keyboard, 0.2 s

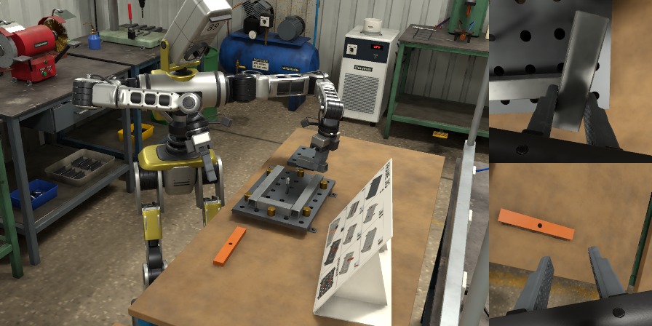R -62 681 1297, 31 88 -36, 11 -41 -90, 42. L 294 802 1642, -11 99 4, 64 4 77, 30. Base. Camera 915, 2 44 90, 100 -4 0

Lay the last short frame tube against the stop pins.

L> a26 f6 w16 i2 q11 j1 x15
